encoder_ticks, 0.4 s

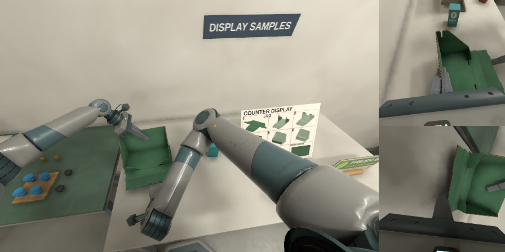R joints 73 -7 -128 123 26 -107 49, 426 65 21, 70 2 -71, 71 3 70, 0. L joints 68 37 -76 83 102 -67 -49, 663 111 104, -5 -58 -81, -99 -4 9, 2. Torso joints 805. Base. Head -11 45. Camera 136 -14 683, 69 -14 -71, -20 -98 0
2881,1966,597,3444,2349,834,2609,0,2817,2465,1185,2987,3204,1288,1494,2,805,0,0,2048,1918,2556

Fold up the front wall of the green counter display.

2923,1995,617,3424,2358,892,2574,36,2799,2493,1177,3055,3146,1347,1516,0,805,0,0,2048,1919,2556
